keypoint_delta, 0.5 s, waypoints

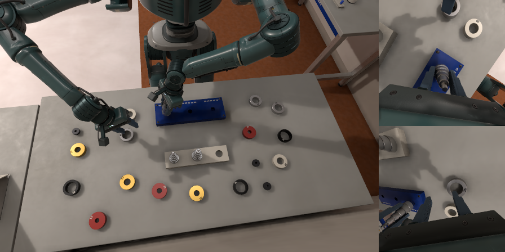R -210 716 295, 34 94 10, -89 35 -28, 50. L -71 710 381, -24 97 -11, -45 -1 89, 33. Base. Camera 787, 3 92 39, 100 -3 0

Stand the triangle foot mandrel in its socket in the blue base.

R500500500 L501505500505500488494500512 B499500500
